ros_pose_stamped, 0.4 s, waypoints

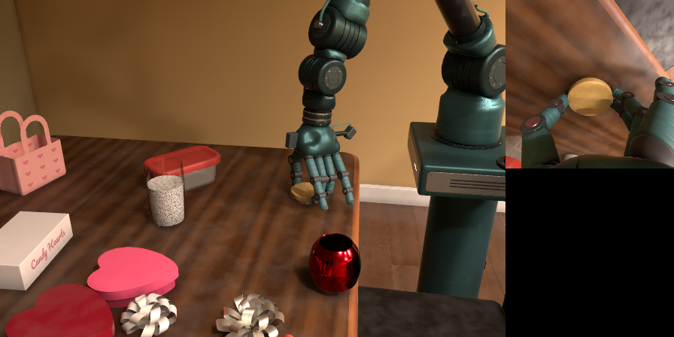R 398 320 24, 8 7 -99, -67 74 0, 66, tips 0 -43 144, 35 97 133, 12 41 146, -12 41 146, -35 97 134. Camera 316 1294 508, 19 -89 -41, -98 -20 -2
pose: {position: {x: 0.3976, y: 0.3201, z: 0.0236}, orientation: {x: -0.359, y: 0.932, z: 0.020, w: 0.049}}
gripper: {position: 0.0660}
thumb: {thumb_x: 0.0000, thumb_y: -0.0431, thumb_z: 0.1442}
index: {index_x: 0.0345, index_y: 0.0974, index_z: 0.1333}
middle: {middle_x: 0.0115, middle_y: 0.0407, middle_z: 0.1464}
ring: {ring_x: -0.0115, ring_y: 0.0415, ring_z: 0.1463}
little: {little_x: -0.0345, little_y: 0.0971, little_z: 0.1340}

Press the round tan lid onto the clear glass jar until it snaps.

pose: {position: {x: 0.4207, y: 0.3328, z: 0.0681}, orientation: {x: -0.353, y: 0.934, z: 0.019, w: 0.049}}
gripper: {position: 0.0510}
thumb: {thumb_x: 0.0000, thumb_y: -0.0079, thumb_z: 0.1351}
index: {index_x: 0.0345, index_y: 0.0869, index_z: 0.1402}
middle: {middle_x: 0.0115, middle_y: 0.0117, middle_z: 0.1404}
ring: {ring_x: -0.0115, ring_y: 0.0109, ring_z: 0.1398}
little: {little_x: -0.0345, little_y: 0.0851, little_z: 0.1416}
